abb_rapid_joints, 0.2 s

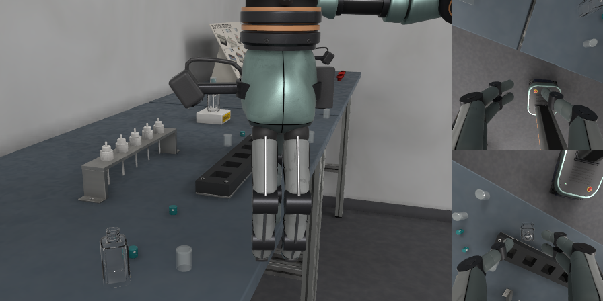R joints 6 30 86 30 -92 -106, 446 -428 952, 0 -1 -100, -24 97 -1, 44, tips 0 -31 145, 12 30 147, -12 30 147. L joints 24 0 78 0 -102 90, 543 238 991, 0 0 -100, 0 -100 0, 44, tips 0 31 146, 12 -30 147, -12 -30 147. Torso joints 925. Base. Camera 577 606 1164, 2 -96 -28, -100 -2 0
T_ROB_R: MoveAbsJ [5.9,30.1,85.6,29.5,-92.0,-106.2], vmax, fine, tool0;
T_ROB_R: g_MoveTo 44.5;
T_ROB_R: Set_thumb [0.0,-31.5,145.2];
T_ROB_R: Set_index [11.5,30.1,146.6];
T_ROB_R: Set_middle [-11.5,30.1,146.6];
T_ROB_L: MoveAbsJ [23.6,0.1,78.0,0.0,-101.6,90.0], vmax, fine, tool0;
T_ROB_L: g_MoveTo 44.0;
T_ROB_L: Set_thumb [0.0,31.1,145.5];
T_ROB_L: Set_index [11.5,-30.0,146.5];
T_ROB_L: Set_middle [-11.5,-30.0,146.5];
Set_torso [925.1];
Set_base [0.0,0.0,0.0];

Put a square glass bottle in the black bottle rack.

T_ROB_R: MoveAbsJ [6.8,28.7,82.9,28.1,-90.5,-105.4], vmax, fine, tool0;
T_ROB_R: g_MoveTo 44.7;
T_ROB_R: Set_thumb [0.0,-31.8,145.3];
T_ROB_R: Set_index [11.5,30.4,146.3];
T_ROB_R: Set_middle [-11.5,30.4,146.3];
T_ROB_L: MoveAbsJ [23.6,0.1,77.9,0.0,-101.5,90.0], vmax, fine, tool0;
T_ROB_L: g_MoveTo 44.4;
T_ROB_L: Set_thumb [0.0,31.4,145.6];
T_ROB_L: Set_index [11.5,-30.4,146.6];
T_ROB_L: Set_middle [-11.5,-30.4,146.6];
